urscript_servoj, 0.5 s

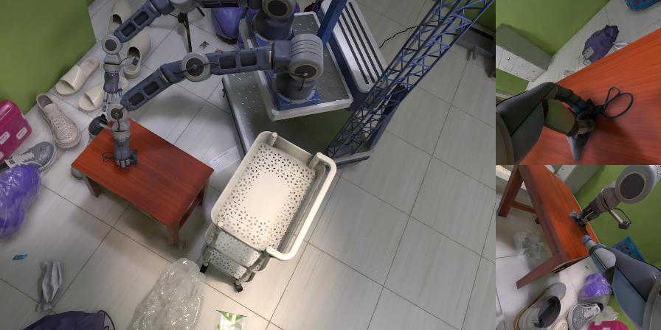R joints 30 103 62 48 -27 44 -88, 827 -96 374, 4 13 -99, 31 94 13, 24, tips 47 87 62, 22 120 82, 4 127 89, -14 121 82. L joints -20 102 -52 35 18 54 96, 850 175 363, 0 1 -100, -15 -99 -1, 25, tips 12 -18 105, 18 -55 106, 3 -57 105, -10 -49 102. Torso joints 257. Camera 794 878 1842, -25 -35 -90, -95 28 16
servoj([0.5183, 1.7980, 1.0845, 0.8310, -0.4734, 0.7665, -1.5272]) # right
rq_move(180) # right
set_thumb([0.047, 0.087, 0.062]) # right
set_index([0.022, 0.120, 0.082]) # right
set_middle([0.004, 0.127, 0.089]) # right
set_ring([-0.014, 0.121, 0.082]) # right
servoj([-0.3455, 1.7742, -0.8989, 0.6125, 0.3203, 0.9364, 1.6722]) # left
rq_move(176) # left
set_thumb([0.012, -0.018, 0.105]) # left
set_index([0.018, -0.055, 0.106]) # left
set_middle([0.003, -0.057, 0.105]) # left
set_ring([-0.010, -0.049, 0.102]) # left
set_torso([0.257])

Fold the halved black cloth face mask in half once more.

servoj([0.5188, 1.7971, 1.0844, 0.8322, -0.4734, 0.7663, -1.5265]) # right
rq_move(178) # right
set_middle([0.004, 0.129, 0.086]) # right
servoj([-0.3435, 1.7761, -0.8930, 0.6115, 0.3240, 0.9357, 1.6663]) # left
rq_move(240) # left
set_thumb([0.012, -0.028, 0.105]) # left
set_index([0.018, -0.042, 0.106]) # left
set_middle([0.003, -0.047, 0.105]) # left
set_ring([-0.011, -0.039, 0.102]) # left
